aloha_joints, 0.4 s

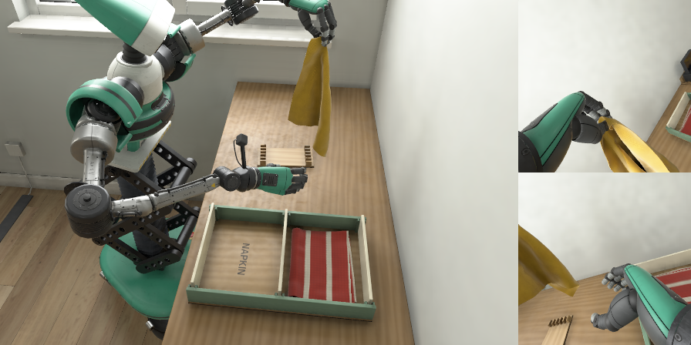R joints 71 71 -72 117 59 -17 88, 555 -120 178, 17 86 -49, 99 -15 9, 59, tips 15 10 124, 21 84 125, 4 84 125, -13 85 122, -27 87 109. L joints 123 39 -73 92 74 -67 37, 593 67 487, 43 -18 -89, -82 34 -46, 0, tips 15 -50 120, 24 -56 125, 4 -55 125, -13 -50 122, -28 -52 110. Torso joints 214. Base. Camera 691 -1041 975, -18 73 -66, 97 24 0
[2.150, 0.688, -1.273, 1.612, 1.297, -1.168, 0.645, 0.00, 0.015, -0.050, 0.120, 0.024, -0.056, 0.125, 0.004, -0.055, 0.125, -0.013, -0.050, 0.122, -0.028, -0.052, 0.110, 1.232, 1.243, -1.254, 2.045, 1.023, -0.291, 1.535, 0.61, 0.015, 0.010, 0.124, 0.021, 0.084, 0.125, 0.004, 0.084, 0.125, -0.013, 0.085, 0.122, -0.027, 0.087, 0.109, 0.214, 0.000, 0.000, 0.000]

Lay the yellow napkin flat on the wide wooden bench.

[2.195, 0.648, -1.313, 1.623, 1.191, -1.284, 0.823, 0.00, 0.020, -0.077, 0.103, 0.019, -0.035, 0.116, 0.005, -0.045, 0.120, -0.013, -0.050, 0.122, -0.028, -0.052, 0.110, 1.147, 1.227, -1.162, 2.079, 0.857, -0.305, 1.728, 0.61, 0.015, 0.010, 0.124, 0.021, 0.084, 0.125, 0.004, 0.084, 0.125, -0.013, 0.084, 0.122, -0.027, 0.087, 0.109, 0.214, 0.000, 0.000, 0.000]
